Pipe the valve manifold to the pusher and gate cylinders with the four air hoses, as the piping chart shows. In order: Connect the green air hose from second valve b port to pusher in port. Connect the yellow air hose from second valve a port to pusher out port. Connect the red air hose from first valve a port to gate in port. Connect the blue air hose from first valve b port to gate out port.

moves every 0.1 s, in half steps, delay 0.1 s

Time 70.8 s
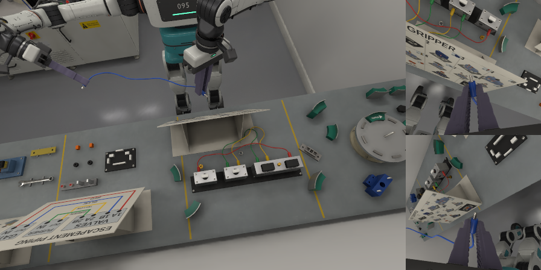C567 R387640366566574490438562548011e336625439 L494635356483598486432478430011e547592430

B439495574
L498500500 B442496570
B447497565
B452497559
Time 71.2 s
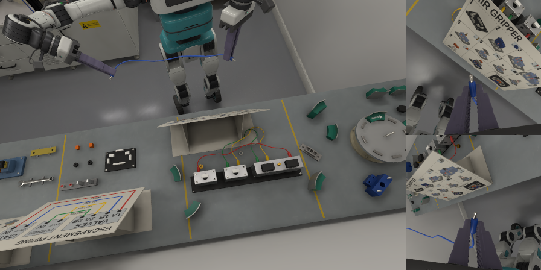C567 R409639378567574505429562533011e344625437 L516635392486598483449478417011e551592474

B459498550
R498502499 L498500499501500498500 B467499540
B476499530
R497502497 L499502496 B485500519
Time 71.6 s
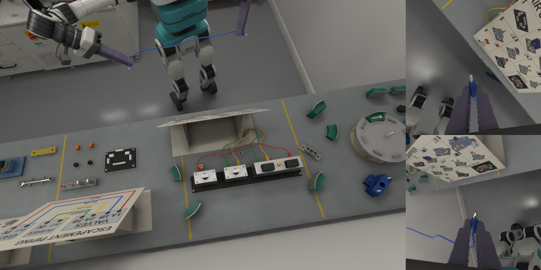C567 R422639388565574514425562523011e348625437 L525635417490598481462479410011e548591500

B494500508
L499502496 B504500501
B513500499
B522500499
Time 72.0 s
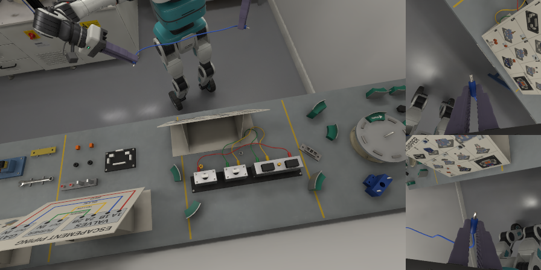C567 R424639388565574516424562521011e349625435 L527635419491598481464479409011e549591501

L503502497500500502500 B530500500
B537500500
B544500500
B551500500
